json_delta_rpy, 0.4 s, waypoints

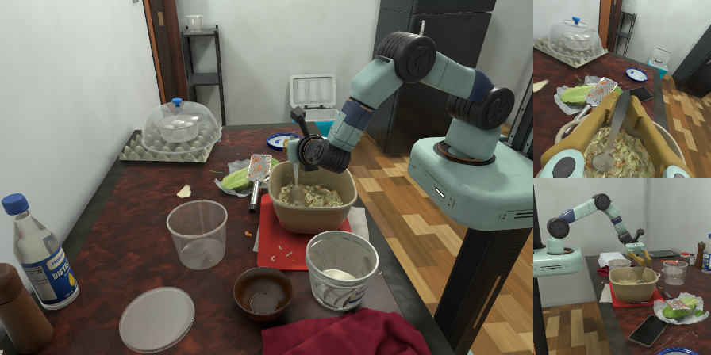R 400 -147 930, 15 -93 -32, -99 -15 0, 12. Camera 534 583 1281, -8 -85 -51, -100 10 -1

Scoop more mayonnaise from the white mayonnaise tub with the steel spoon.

{"arm": {"position": {"x": -2.7, "y": 18.4, "z": 45.0}, "rotation": {"roll": -0.7, "pitch": -0.1, "yaw": -0.2}, "grip": 0.00}}
